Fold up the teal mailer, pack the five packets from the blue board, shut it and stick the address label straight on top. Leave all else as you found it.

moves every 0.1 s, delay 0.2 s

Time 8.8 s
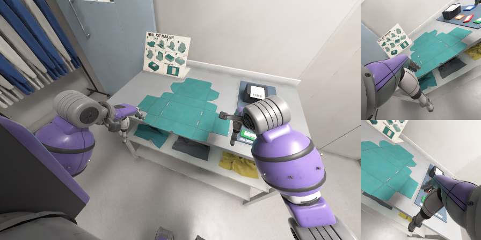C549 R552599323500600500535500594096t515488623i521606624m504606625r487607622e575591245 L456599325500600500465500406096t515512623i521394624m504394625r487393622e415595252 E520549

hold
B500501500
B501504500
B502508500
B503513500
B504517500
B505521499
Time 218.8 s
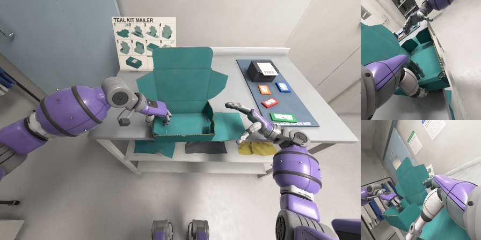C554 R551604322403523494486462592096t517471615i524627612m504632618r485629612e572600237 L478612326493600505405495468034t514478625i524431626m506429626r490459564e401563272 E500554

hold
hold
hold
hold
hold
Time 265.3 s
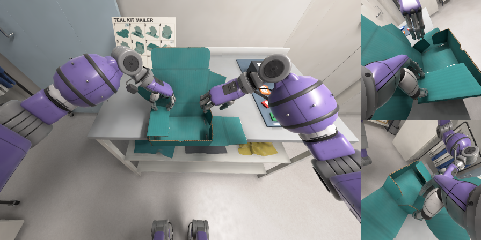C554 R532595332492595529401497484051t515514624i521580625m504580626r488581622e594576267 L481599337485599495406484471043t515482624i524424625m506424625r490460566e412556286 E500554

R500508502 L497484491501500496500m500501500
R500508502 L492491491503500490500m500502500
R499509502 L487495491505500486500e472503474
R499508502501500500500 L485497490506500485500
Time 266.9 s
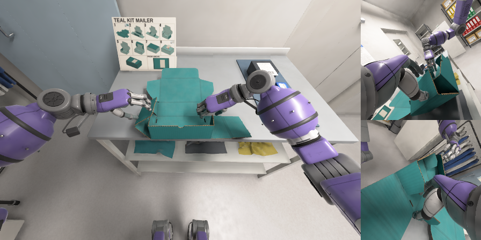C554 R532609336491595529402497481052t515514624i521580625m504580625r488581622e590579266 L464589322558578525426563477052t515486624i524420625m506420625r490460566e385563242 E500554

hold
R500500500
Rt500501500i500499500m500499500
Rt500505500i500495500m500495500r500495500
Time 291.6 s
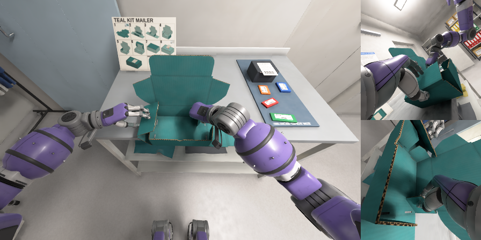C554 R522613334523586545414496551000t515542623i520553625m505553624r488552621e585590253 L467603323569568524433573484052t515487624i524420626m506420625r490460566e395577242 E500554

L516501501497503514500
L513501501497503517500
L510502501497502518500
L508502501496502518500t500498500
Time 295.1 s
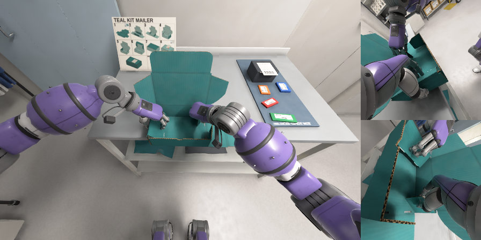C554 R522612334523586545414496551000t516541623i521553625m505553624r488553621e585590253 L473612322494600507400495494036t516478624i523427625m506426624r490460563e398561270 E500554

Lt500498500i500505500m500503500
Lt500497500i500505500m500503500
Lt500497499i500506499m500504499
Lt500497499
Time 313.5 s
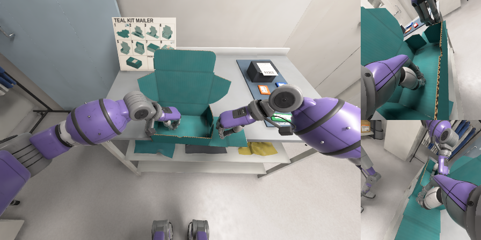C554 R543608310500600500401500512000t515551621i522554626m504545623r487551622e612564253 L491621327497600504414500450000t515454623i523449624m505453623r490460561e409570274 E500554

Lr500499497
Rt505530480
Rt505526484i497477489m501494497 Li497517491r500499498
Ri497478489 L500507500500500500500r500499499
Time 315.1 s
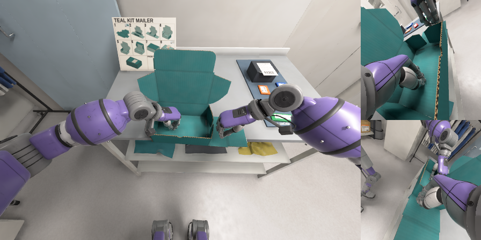C554 R543608311500600500401500512000t518551621i523556626m507546623r488551622e612564253 L491621327497600505414500450000t515454623i523450624m505453623r490457556e409570274 E500554

R485500512500499500500
R483500516
R484500517
R483501513
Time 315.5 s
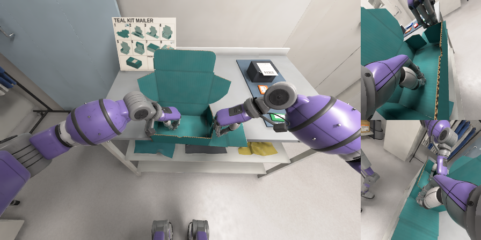C554 R538608314500600500401500511000t518551621i522556626m507545623r488551622e607567259 L491621327497600505414500450000t515454623i523450624m505453623r490457556e409570274 E500554

R482501509
R480501503
R481501498
R483501494
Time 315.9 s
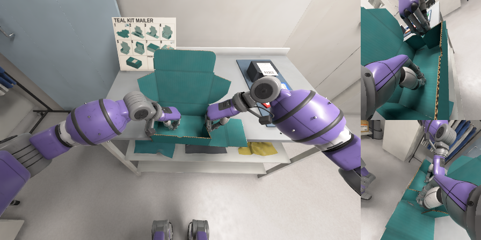C554 R531608319500600500401500511000t517551621i522556626m507545623r488551622e601570264 L491621327497600505414500450000t515454623i523450624m505453623r490457556e409570274 E500554

R486501493
R489502493
R493501494
R495501495
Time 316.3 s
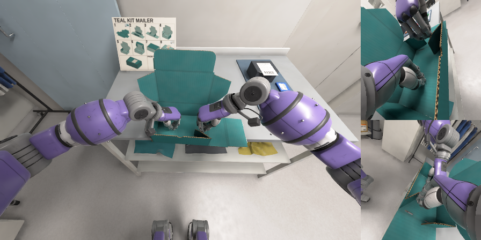C554 R524608316500600500401500511000t517551621i522556626m507545623r488551622e599572265 L491621327497600505414500450000t515454623i523450624m505453623r490457556e409570274 E500554

hold
R499501500
hold
hold
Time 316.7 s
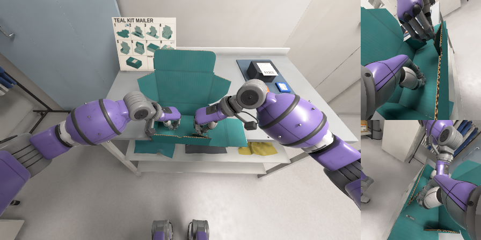C554 R522608314500600500401500511000t517551621i522556626m507545623r488551622e599573265 L491621327497600505414500450000t515454623i523450624m505453623r490457556e409570274 E500554

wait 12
R500501500
hold
hold
hold
hold
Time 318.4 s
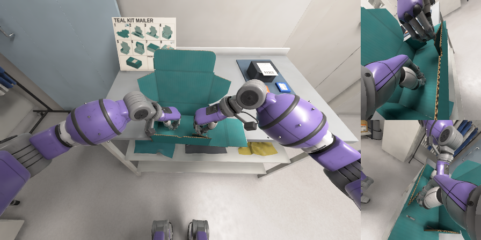C554 R522608314500600500401500511000t517551621i522556626m507545623r488551622e599573265 L491621327497600505414500450000t515454623i523450624m505453623r490457556e409570274 E500554

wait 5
R502500503
R505500505
R511500509
R516500512
R519499510
R521499506
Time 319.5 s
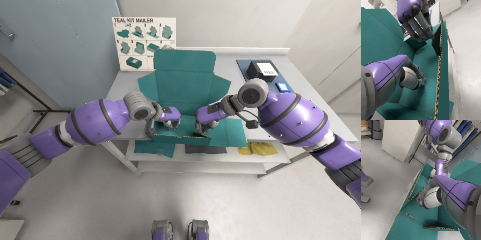C554 R525608316500600500401500511000t518551621i522556626m507545623r488551622e600571265 L491621327497600505414500450000t515454623i523450624m505453623r490457556e409570274 E500554

R520500501
R518501497
R514501493
R511500491
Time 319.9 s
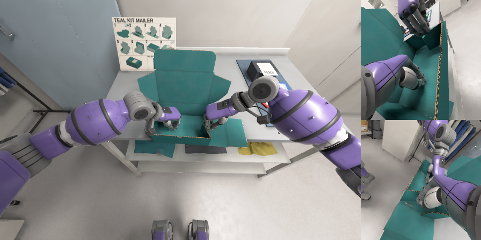C554 R533608318500600500401500511000t518551621i522556626m507545623r488551622e604569262 L491621327497600505414500450000t515454623i523450624m505453623r490457556e409570274 E500554

R509500490
R509501491
R513501492
R516501498501501500500
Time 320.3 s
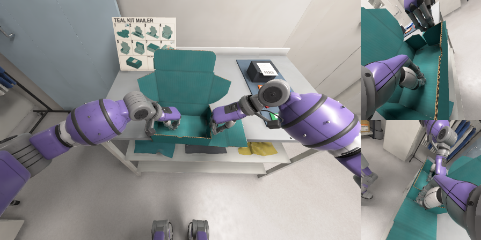C554 R538608314500600500401500511000t518551621i522556626m507545623r488551622e608567257 L491621327497600505414500450000t515454623i523450624m505453623r490457556e409570274 E500554

R513500519504505500500e504495500
R507500541507508500500
R504500553509509500500
R503500551509508499500
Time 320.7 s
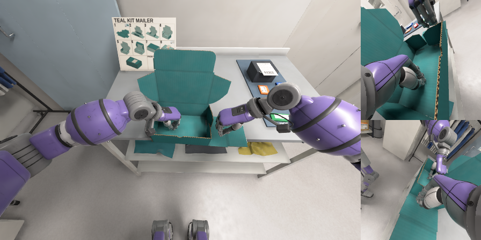C554 R543608318500600504401500516000t518551621i522556626m507545623r488551622e609565257 L491621327497600505414500450000t515454623i522450624m505453623r490457556e409570274 E500554

R502500531506505499500
R501500512
R501501502
hold
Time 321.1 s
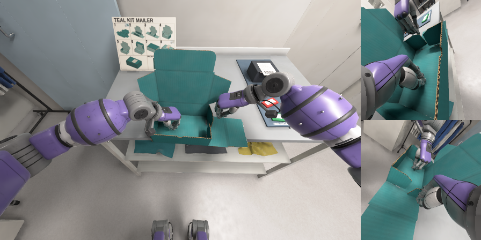C554 R544607334501599514403498525000t518551621i522556626m507545623r488551622e605567262 L491621327497600505414500450000t515454623i523450624m505453623r490457556e409570274 E500554

R499501501
R491501500498500500500
R482501498496500501500
R479500494
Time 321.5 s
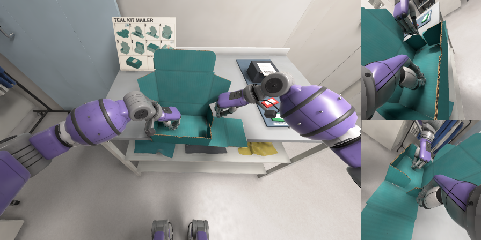C554 R543608334502599513403498525000t518551621i522556626m507545623r488551622e604568263 L491621327497600505414500450000t515454623i522450624m505453623r490457556e409570274 E500554

R480500491499500500500
R480501491
R479501494
R478501500
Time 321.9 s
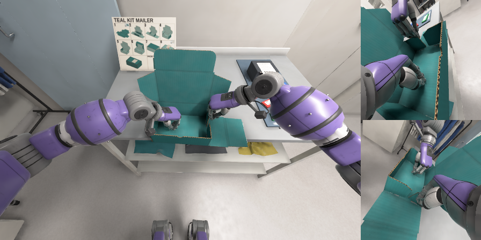C554 R534607331501599511403499525000t517551621i522556626m507545623r488551622e602570265 L491621327497600505414500450000t515454623i522450624m505453623r490457556e409570274 E500554

R479502506
R485502510
R490502510
R494501509
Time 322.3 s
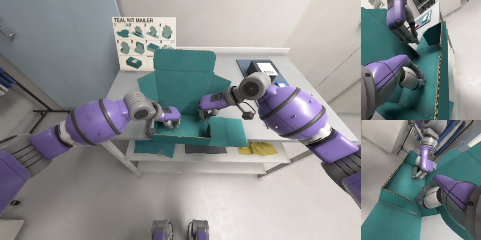C554 R526608332501599510403499525000t518551621i522556626m507545623r488550621e596572269 L491621327497600505414500450000t515454623i523450624m505453623r490457556e409570274 E500554

R496501507
hold
hold
hold
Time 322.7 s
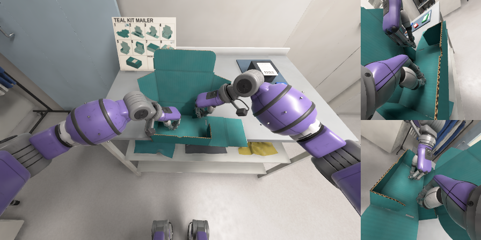C554 R524608334501599510403498525000t518551621i522556626m507545623r488550621e594572271 L491621327497600505414500450000t515454623i523450624m505453623r490457556e409570274 E500554

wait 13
R503500498
R506500495
R511500491
R516500489
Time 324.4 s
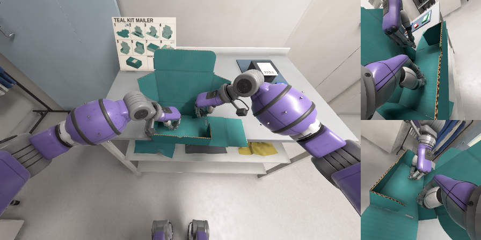C554 R525608334501599511403498525000t518551621i522556626m507545623r488550621e595572270 L491621327498600505414500450000t515454623i523450624m505453623r490457556e409570274 E500554

R520500493
R522500500
R519500505
R515500507
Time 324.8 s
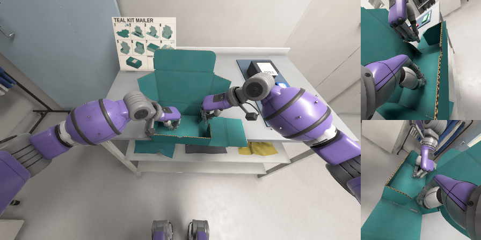C554 R533607330501599511403498525000t518551621i522556626m507545623r488550622e601570265 L491621327498600505414500450000t515454623i522450624m505453623r490457556e409570274 E500554

R514501508
R513501509
R514501509
R517500507
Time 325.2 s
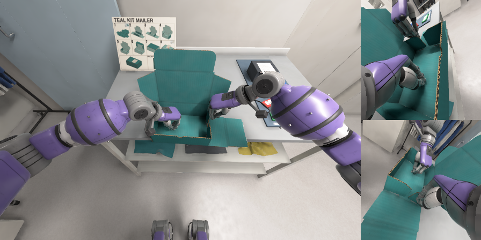C554 R538608333501599511403498525000t518551621i522556626m507545623r488551622e603569264 L491621327498600505414500450000t515454623i522450624m505453623r490457556e409570274 E500554

R525498497498501499500
R532495486496501499500
R537492476495501499500
R540490469495502498500
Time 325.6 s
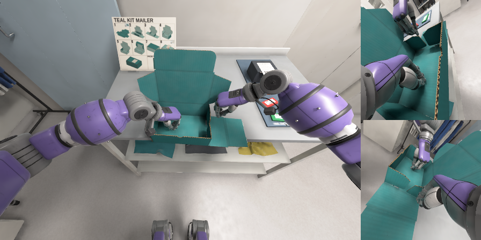C554 R547607333502600509403499526000t518551621i522556626m507545623r488551622e607565261 L491621327498600505414500450000t515454623i523450624m505453623r490457556e409570274 E500554

R542490466494502497500
R538491469494502498500
R524494481495501499500
R509498493
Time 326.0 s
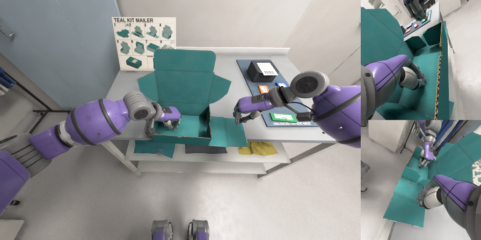C554 R564602320505600502404504528000t518551621i522556626m507545623r488551622e619555248 L491621327498600505414500450000t515454623i522450624m505453623r490457556e409570274 E500554

hold
hold
hold
Rt500512493i498490496m499509501r500508500
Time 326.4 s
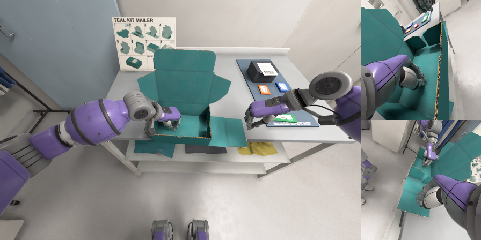C554 R568601316505600499404506528000t518551621i522556626m507545623r488551622e620553246 L491621327498600505414500450000t515454623i522450624m505453623r490457556e409570274 E500554

Rt500480503i498508500r501508500
Rt501471505i498512501m499509500r502510501
Rt501460507i499518503m499515507r501517504
Rt500459502i500518502m499517507r500517504
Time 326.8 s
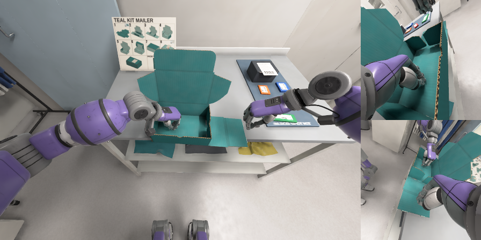C554 R568601316505600498404506528013t518532625i520565627m505554623r489560622e620553247 L491621327498600505414500450000t515454623i522450624m505453623r490457556e409570274 E500554

Rt500459495i501517500m499517505r499517503
Rt500464491i501511499m500518504r498518501
Rt500473491i502514499m500518503r498518500
Rt499481491i502515498m500518502r498518499
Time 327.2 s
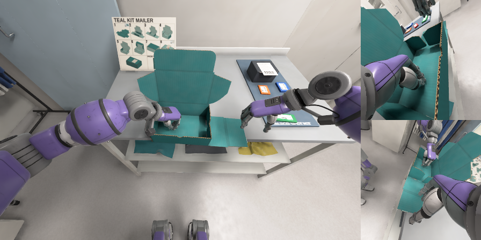C554 R568601316505600498404506528076t518488623i521584628m504573630r488581626e620553247 L491621327498600505414500450000t515454623i522450624m505453623r490457556e409570274 E500554

Rt499489494i501512497m500519500r499518497
Ri500508498m500519499r499518496
Ri500508498m500519498r499518494
R503502498m500519496r499517493e504492496
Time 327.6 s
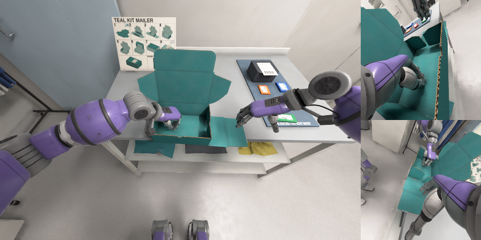C554 R568601316505600498404506528096t517469614i523597627m505598632r486605624e620553247 L491621327498600505414500450000t515454623i522450624m505453623r490457556e409570274 E500554

R516509484501500502500i501507497m500519494r498517492e511480480
R529517470501499505500i501507497m500518493r498516490e517465466
R535521462501498506500i501507497m500518491r499514490
R536521462501499505500i501508497m500517490r499511491
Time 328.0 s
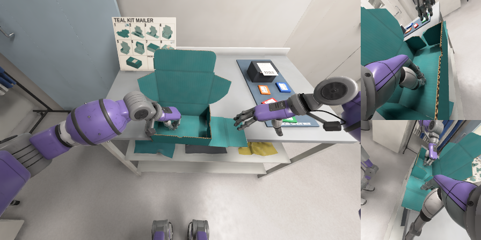C554 R576606307501600500404501527096t517469614i523604625m504625625r484629612e624545239 L491621327498600505414500450000t515454623i522450624m505453623r490457556e409570274 E500554

R535521463501499505500m500516489r499512489
R536522463501499505500i500507497m500515488r499510490
R536521464502499505500i500507496m500513488
R533523468502498505500i500507496m500510489
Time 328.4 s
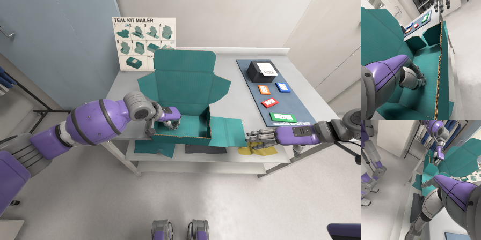C554 R589614293494600501404494526096t517469614i524611622m504643612r483642601e627522233 L491621327498600505414500450000t515454623i522450624m505453623r490457556e409570274 E500554

R519535486502495508500i501507496
R504548505502492510500i501507496m500503497
R496554513501491511500i501507496
R491551516501492510500i500507496e480577514
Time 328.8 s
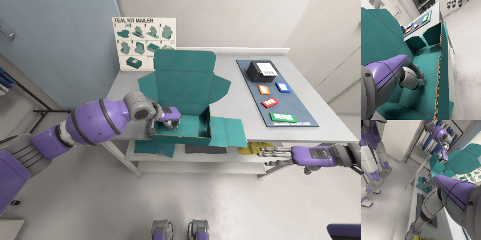C554 R597629286483598504404482519096t517469614i524615620m504653602r482645598e627535232 L491621327498600505414500450000t515454623i522450624m505453623r490457556e409570274 E500554

R477532524501495506500i500507496
R464511533i500507496
R465491532500499499500i501507496
R472480527i501506495
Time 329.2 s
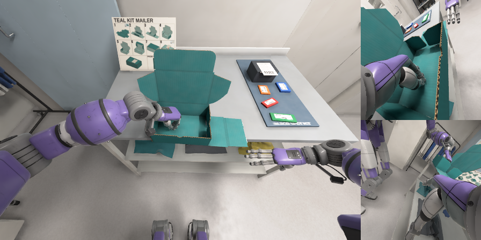C554 R588642295472596503405472511096t517469614i524621617m504654602r482645598e619558238 L491621327497600505414500450000t515454623i522450624m505453623r490457556e409570274 E500554

R485473519500500498500i501506495
R497472511500501497500i501506495
R502472510500502496500i501506495m500500499
R504474512499504495500i501506495m500501498
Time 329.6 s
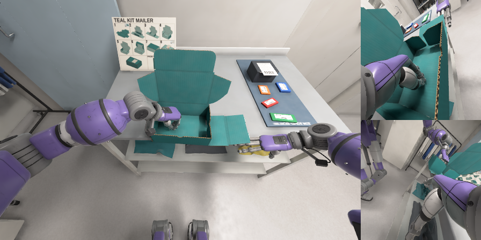C554 R581631304476597503404476512096t517469614i525626614m504653602r482645598e620555241 L491621327498600505414500450000t515454623i522450624m505453623r490457556e409570274 E500554

R504474514499505495500i500506495m499502497
R504475515499506496500i500506495m499502497
R501476515499505497500i500506495m499502497
R498477513500505499500i501506495m499502498
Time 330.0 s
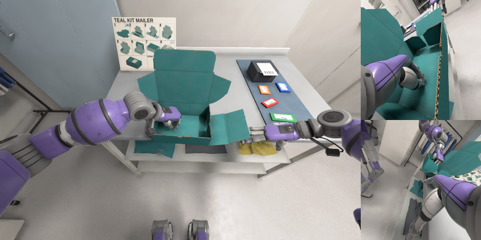C554 R583620310484599503403483519096t517469614i525629611m504653601r482645598e623548241 L491621327498600505414500450000t515454623i522450624m505453623r490457556e409570274 E500554

R491479512501505504500i501506495m499501500
R484483511502504508500i501506495m500498504
R479486511502502509500i501506494
R477487511502501509500i500505494m501499501
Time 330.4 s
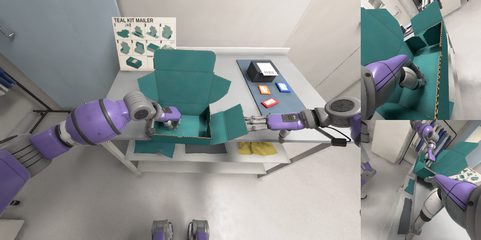C554 R578612314478597506406477525096t517469614i526636606m504652604r482645598e623546241 L491621327498600505414500450000t515454623i522450624m505453623r490457556e409570274 E500554

R475489509502501507500i500505494m501503496e498504506
R475491507502501505500i500505494m500505493e499501504
R473491505501502504500i501505494m499506493
R474492504500502503500i501505494m498506493
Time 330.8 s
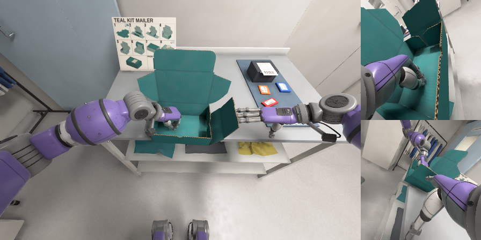C554 R569607317470595509408469525096t517469614i526638603m505650606r482645598e622547243 L491621327498600505414500450000t515454623i522450624m505453623r490457556e409570274 E500554

R484496502500502502500i501505494m498505493
Ri501505494m498505493
R500500501i501505494m500505493
Ri500504495m501505493
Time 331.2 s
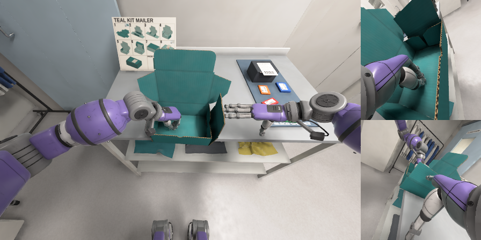C554 R562605318468594510410466527096t517469614i527642599m503654601r482645598e622548243 L491621327498600505414500450000t515454623i522450624m505453623r490457556e409570274 E500554

R499500501m503505493
R493496501499500497500m504505493
R486491502498500493500m504504493
R482488503498500492500m503501497
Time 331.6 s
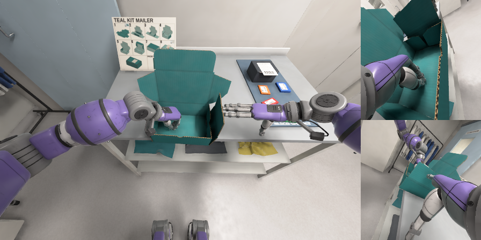C554 R560604318469595509410468528096t517469614i527645596m505660594r482645598e622548244 L491621327498600505414500450000t515454623i522450624m505453623r490457556e409570274 E500554

R481488503498499491500m500495507
R480490502497500490500m497488516
R479492501496502489500m494489514
R479494500495503488500m494487514
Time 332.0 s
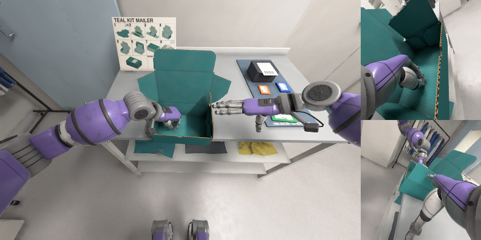C554 R552599319484599505406483529096t517469614i527645596m505654601r482645598e621548249 L491621327498600505414500450000t515454623i522450624m505453623r490457556e409570274 E500554

R477497499495503487500m495488511
R478501499495504487500m498494506
R478504499495504487500m503503498
R481509500496504488500m508511488
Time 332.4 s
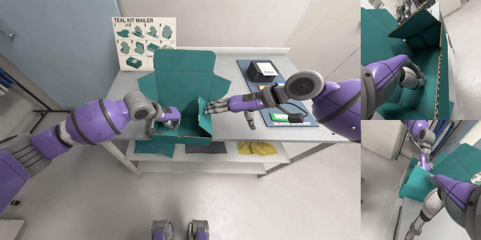C554 R544598318500600500406500534096t517469614i527645596m499644611r482645598e617550258 L491621327498600505414500450000t515454623i522450624m505453623r490457556e409570274 E500554

R484513500497504490500m512510489
R491514499497502492500m513505492
R496512500496500492500m509505491
R498506501495500488500m501503495
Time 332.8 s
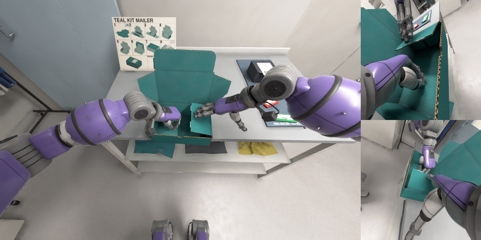C554 R539602317514599495409515538096t517469614i527645596m510655599r482645598e611554266 L491621327498600505414500450000t515454623i522450624m505453623r490457556e409570274 E500554

R498500502493500484500m491500501e481497527
R498498503492500483500m486496507r500501499
R499499503493499484500m491495508r500502496
R499501502495499490500m493492510r499504494
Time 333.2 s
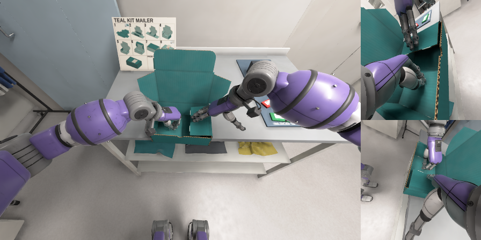C554 R538603318536592485415539536096t517469614i527645596m504657597r482647596e604554275 L492621327498600505414500450000t515454623i522450624m505453623r490457556e409570274 E500554

R500501501498500495500m496489513r499504493
Rm498488512r499503495
Rm502494507r500501498
Rm506502497r500500499
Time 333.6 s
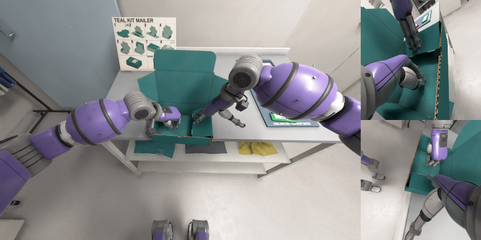C554 R538602318542589483418545534096t517469614i527645596m500651606r482648594e600554279 L491621327498600505414500450000t515454623i522450624m505453623r490457556e409570274 E500554

Rm509505493r500501499
Rm510505493
Rm507505493r500501498
Rm501505493r500499501
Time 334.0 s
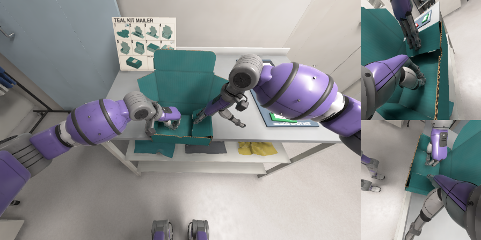C554 R538603318542589483418545534096t517469614i527645596m509652604r482647595e600554279 L491621327498600505414500450000t515454623i522450624m505453623r490457556e409570274 E500554

Rm493505493r500498503
Rm486505493r500498502
Rm486505493
Rm486504492
